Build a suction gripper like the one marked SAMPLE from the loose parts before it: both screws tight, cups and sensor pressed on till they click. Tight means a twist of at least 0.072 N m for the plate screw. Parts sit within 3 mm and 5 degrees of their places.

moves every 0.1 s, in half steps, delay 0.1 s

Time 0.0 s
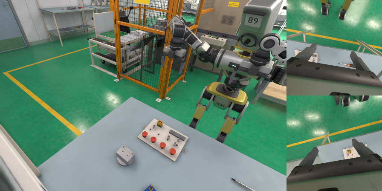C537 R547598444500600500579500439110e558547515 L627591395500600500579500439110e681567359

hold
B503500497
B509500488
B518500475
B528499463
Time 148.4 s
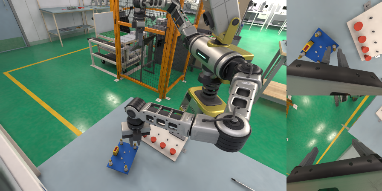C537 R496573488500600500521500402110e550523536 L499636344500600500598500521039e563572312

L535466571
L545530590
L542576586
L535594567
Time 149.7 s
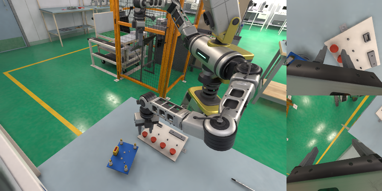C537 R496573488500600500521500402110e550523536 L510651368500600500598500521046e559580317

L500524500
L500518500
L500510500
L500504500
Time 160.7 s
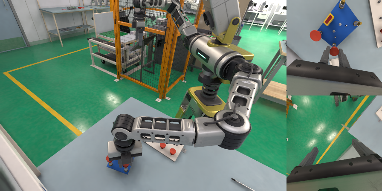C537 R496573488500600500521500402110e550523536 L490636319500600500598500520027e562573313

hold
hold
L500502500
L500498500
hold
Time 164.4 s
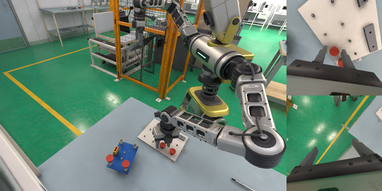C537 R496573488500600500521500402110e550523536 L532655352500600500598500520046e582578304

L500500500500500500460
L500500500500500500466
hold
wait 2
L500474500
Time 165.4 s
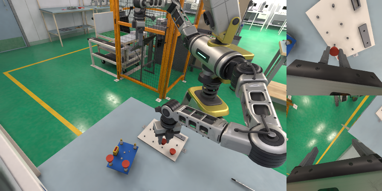C537 R496573488500600500521500402110e550523536 L531640352499600500598501520027e582572303

L397428495
L372462494
L364488493
L364512493
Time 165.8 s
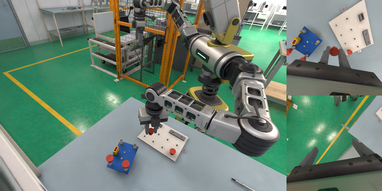C537 R496573488500600500521500402110e550523536 L508626351501600500598499520027e564569311

L372528492
L406538494
L442538495
L474526496
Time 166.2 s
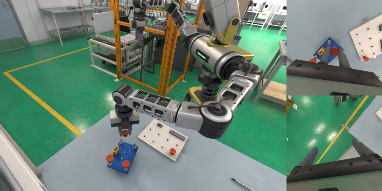C537 R496573489500600500521500402110e550523536 L484632349501600501598499520027e550573324

hold
L498502499
hold
hold
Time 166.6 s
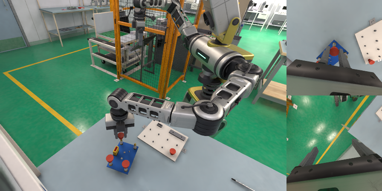C537 R496573488500600500521500402110e550523536 L482634349500600500598500520027e549573324

L501504498
L503508499
L503510499
L500510500
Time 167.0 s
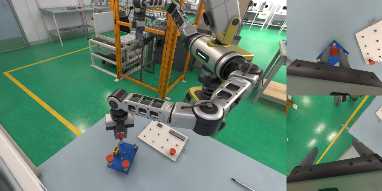C537 R496573488500600500521500402110e550523536 L482635349500600500598500520027e550574324

hold
hold
hold
L500508500
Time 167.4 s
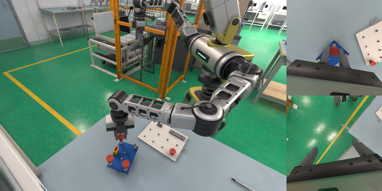C537 R496573488500600500521500402110e550523536 L482636349500600500598500520027e550574324

L500516500
L500512500
hold
L500502500
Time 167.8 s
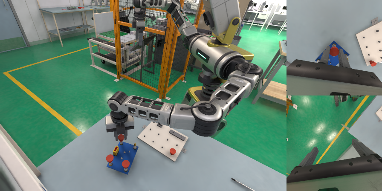C537 R496573489500600500521500402110e550523536 L482638349501600500598499520027e549575325

L500498500
hold
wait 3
L500498500500500500515
hold
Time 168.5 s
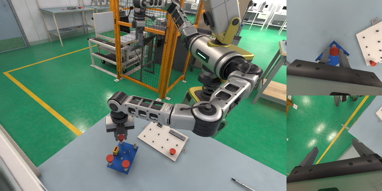C537 R496573488500600500521500402110e550523536 L482638349500600500598499520027e549575325

hold
hold
L500490500
L500470500
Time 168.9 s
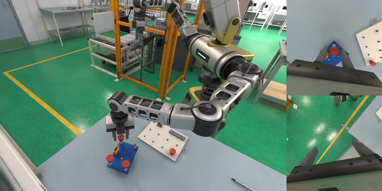C537 R496573488500600500521500402110e550523536 L482637349500600500598499520042e550574324

L525460497
L567462493500500500504
L600476491500500500503e575482432
L613492489
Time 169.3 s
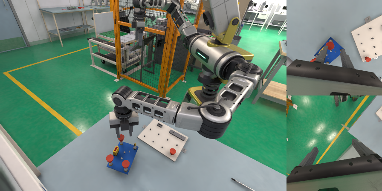C537 R496573489500600500521500402110e550524536 L492629348500600500598500520046e559570315

L619508491
L621520492
L619530489
L615538490
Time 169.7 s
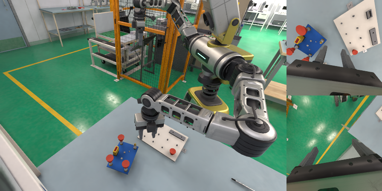C537 R496573488500600500521500402110e550524536 L518632346499600500598501520045e579571304

L606550491
L595564493
L572564495
L540554496
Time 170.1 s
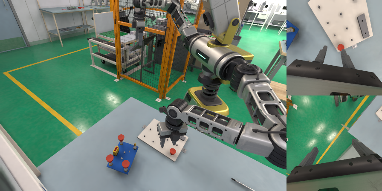C537 R496573488500600500521500402110e550524536 L540644344500600500598500520045e596573300

L516536497
hold
L500502500
hold
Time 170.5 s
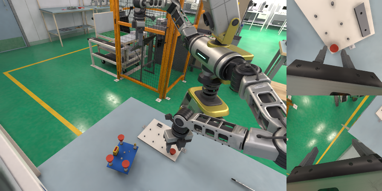C537 R496573488500600500521500402110e550524536 L543650344500600500598500520045e597574300

hold
L500512500e493496502
L500524500
L500524500
L500518500
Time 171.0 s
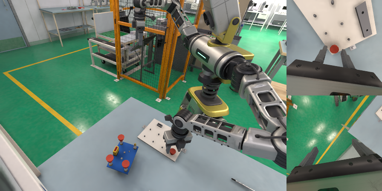C537 R496573488500600500521500402110e550523536 L543653344500600500598500520045e595574300

L500510500
hold
hold
L500500500500500500460
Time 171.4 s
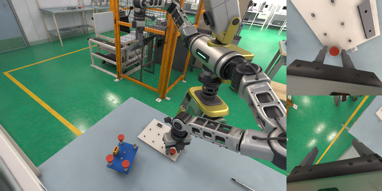C537 R496573488500600500521500402110e550523536 L543655344500600500598500520045e595575301

L500500500500500500460
L500500500500500500467
hold
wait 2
L500476500
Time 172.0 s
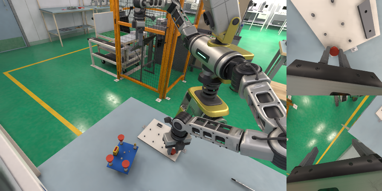C537 R496573488500600500521500402110e550523536 L543655344500600500598500520027e595575301

L498450499
L494418500
L482396502
L447402499
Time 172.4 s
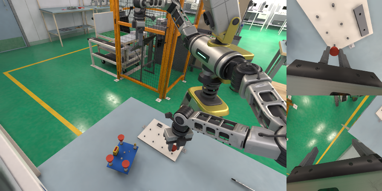C537 R496573488500600500521500402110e550523536 L542641344500600500598500521027e597570300

L411426498
L385458499
L374486500e399496530
L374510500
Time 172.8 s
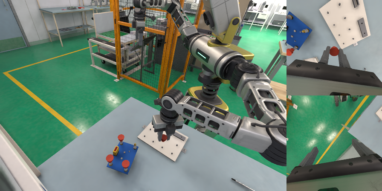C537 R496573488500600500521500402110e550523536 L522628344501600501598499520027e578569304

L383524499
L415532500
L447532499
L477522498
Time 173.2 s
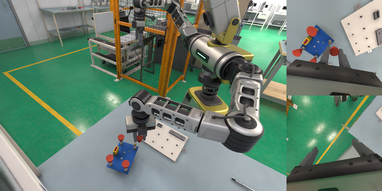C537 R496573489500600500521500402110e550523536 L500632344501600501598499520027e563572312

hold
L498502499
L500500500
L500500500
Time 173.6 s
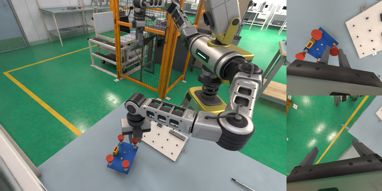C537 R496573488500600500521500402110e550523536 L498634344500600500598500520027e563572312

L500504500
L498506499
L500510500
L500510500
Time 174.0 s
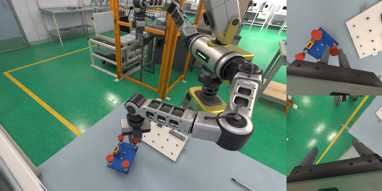C537 R496573488500600500521500402110e550524536 L498636343500600500598500520027e563573313

hold
L500504500
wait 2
L500510500
L500516500
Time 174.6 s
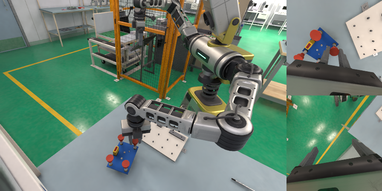C537 R496573489500600500521500402110e550524536 L498636344500600500598500520027e563573313

L498514499
hold
L498502499
L498498499
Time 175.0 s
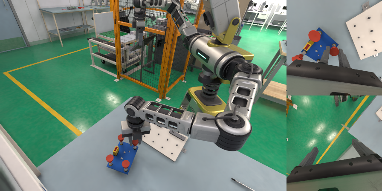C537 R496573489500600500521500402110e550524536 L498638344501600500598499520027e562574313

hold
hold
L498496499499500502515
hold
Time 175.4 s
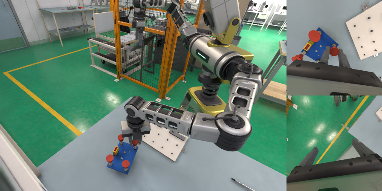C537 R496573488500600500521500402110e550524536 L498638344501600500598499520030e562574313

hold
hold
L502498501
L502476501
L506448502500500500526
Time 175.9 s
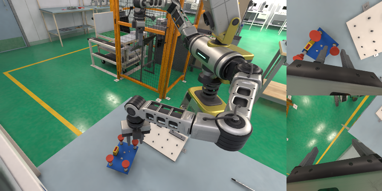C537 R496573488500600500521500402110e550524536 L498637344500600500598500520042e563573312

L529416509
L556398515500500500522
L588410522
L603436528
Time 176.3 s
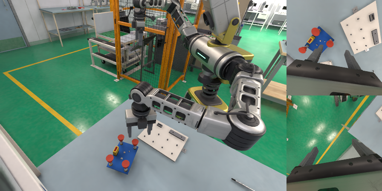C537 R496573489500600500521500402110e550523536 L507618346500600500598500520070e570566308

L581474522
L550504515e530494488
L523510507
hold
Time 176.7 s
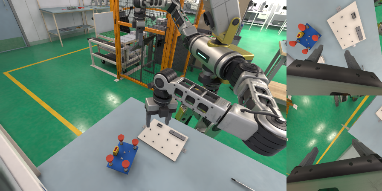C537 R496573488500600500521500402110e550523536 L522613350500600500598500520070e578564304

hold
L500502500
hold
hold
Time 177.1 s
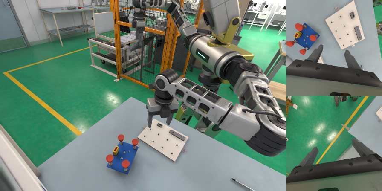C537 R496573488500600500521500402110e550523536 L522614350500600500598500520070e578564304

hold
hold
hold
hold
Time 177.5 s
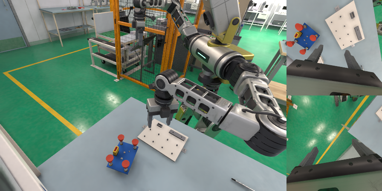C537 R496573488500600500521500402110e550523536 L522614350500600500598500520070e577564304

hold
hold
hold
hold
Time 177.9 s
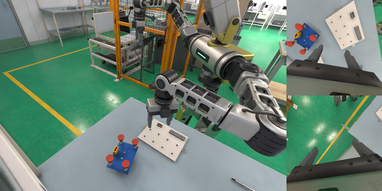C537 R496573488500600500521500402110e550523536 L522614350500600500598500520070e577564304

done
